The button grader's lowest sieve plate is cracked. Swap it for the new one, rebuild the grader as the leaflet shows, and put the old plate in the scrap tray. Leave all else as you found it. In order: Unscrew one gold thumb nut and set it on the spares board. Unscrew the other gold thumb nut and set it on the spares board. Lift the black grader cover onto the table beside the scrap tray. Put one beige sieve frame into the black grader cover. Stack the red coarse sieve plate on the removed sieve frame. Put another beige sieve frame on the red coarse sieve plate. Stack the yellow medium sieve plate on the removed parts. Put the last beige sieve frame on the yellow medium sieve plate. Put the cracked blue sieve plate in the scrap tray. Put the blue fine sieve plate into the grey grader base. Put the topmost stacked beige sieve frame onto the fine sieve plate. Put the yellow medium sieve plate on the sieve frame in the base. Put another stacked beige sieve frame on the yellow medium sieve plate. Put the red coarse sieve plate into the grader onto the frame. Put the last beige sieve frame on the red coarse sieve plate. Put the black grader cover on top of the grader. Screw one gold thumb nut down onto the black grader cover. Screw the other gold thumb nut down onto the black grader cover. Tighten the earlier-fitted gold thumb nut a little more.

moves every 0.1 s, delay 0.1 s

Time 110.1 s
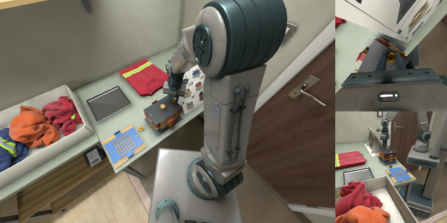C557 R509644362499600502599501487025e524524300 E506557

R499499499499469499500
R499499499499465499500
R499499499500455500500
R499499499500448500500
R500499499500447500500
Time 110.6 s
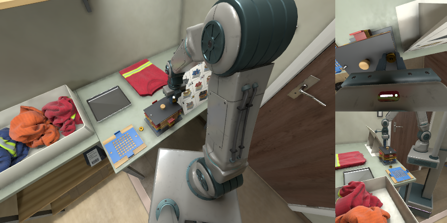C557 R510644362499600501583500555025e528524301 E506557

R500499499500447500500
R500499499500447500500
R500499499500446500500
R500499499500446499500e505500501
R500499499500447499500
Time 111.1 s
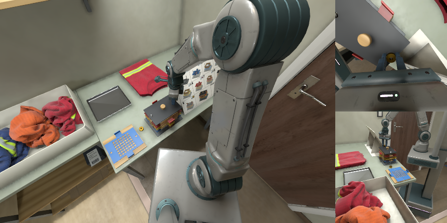C557 R509644363499600500513500599025e532524303 E506557

R500499500500448500500
R500500500500447500500
R500500500500447500500
R500500500500447500500
R500500500500449500500
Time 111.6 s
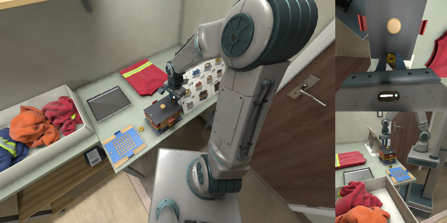C557 R509644363500600499421500561025e536524304 E506557

R500500500500460500500
R500500500500473500500
R500500500500487500500
R500500500500495499500
hold
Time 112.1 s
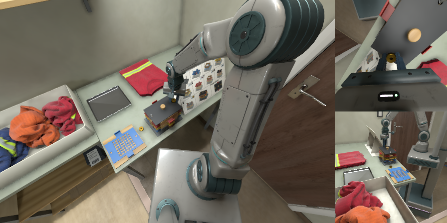C557 R508644362500600499401500513025e540524306 E506557

hold
R500500500500500500515
R500500500500500500513
hold
hold
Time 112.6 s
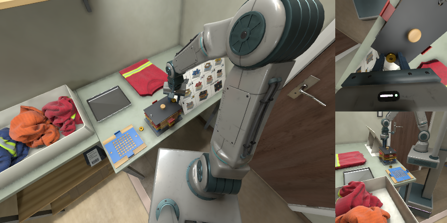C557 R508644362500600499401500512038e540524306 E506557

hold
hold
R500500500500509500500
R500500500500519500500
R500499500500534500500
R499499499500546500500
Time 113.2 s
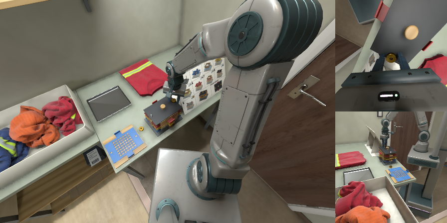C557 R508644363500600499405501530038e539524306 E506557

R499500499500553500500
R500501500500554500500
R501500500500554500500
R500499500500554500500
R500499500500554500500
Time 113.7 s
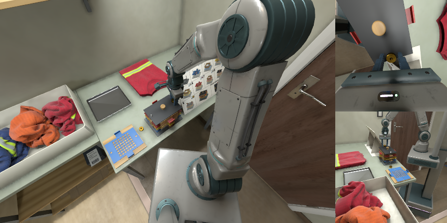C557 R509644363499600499468500595038e535524304 E506557

R500500500500554500500
R500500500500555500500
R500499499500554500500
R500499499500554500500e488499495
R500500499500554500500
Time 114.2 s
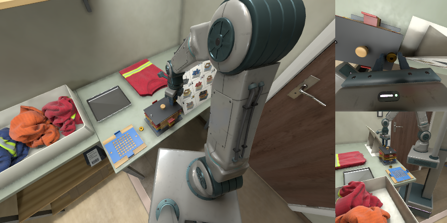C557 R509643362499600500560500580038e530523302 E506557

R499500500500554500500
R500501500500554500500
R500500500500554500500
R500500500500555500500
R500500500500555500500
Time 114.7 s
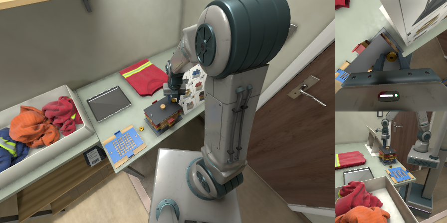C557 R509643361500600501600500495038e525524300 E506557

R501500500501554500500
R501500500501554500500
R500500499500554500500
R500501499500554500500
R500500500500554500500
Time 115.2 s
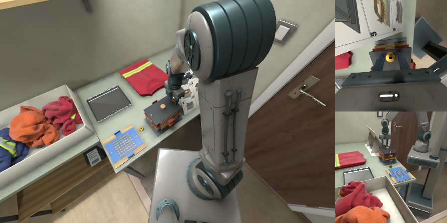C557 R509644361501600501552500414038e520524299 E506557

R500500500500554500500
R500500501500554500500
R500500500501554500500e485503495
R501500500501554500500
R500500499500554500500
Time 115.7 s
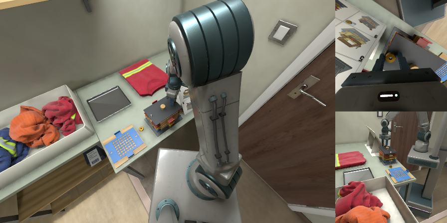C557 R508644361502600500458501409038e514525297 E506557

R501500501500552501500
R500500501500541500500
R500500500500527500500
R500500500500514500500
hold
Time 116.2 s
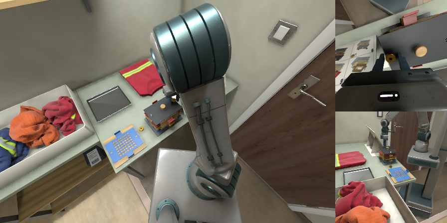C557 R508644362501600499409501459038e508527296 E506557

hold
hold
R500500500500500500462
hold
hold
hold
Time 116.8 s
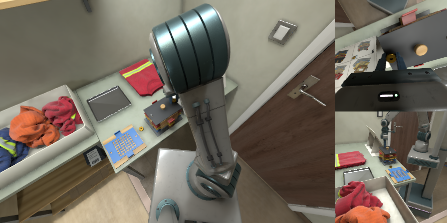C557 R508644362501600499408501461027e508527296 E506557

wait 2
R499499500500491500500
R499499500500481500500
R499499500500466500500
R499499500500455500500
R499499500500448500500
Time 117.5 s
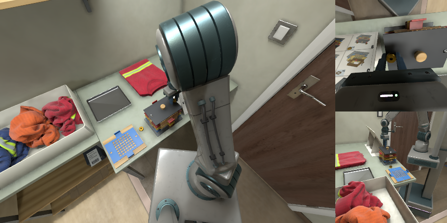C557 R508644362501600499427501432027e510526296 E506557

R498499500500446500500
R498499500500446500500
R498499500500447500500
R498499499500447500500
R498500499500446500500
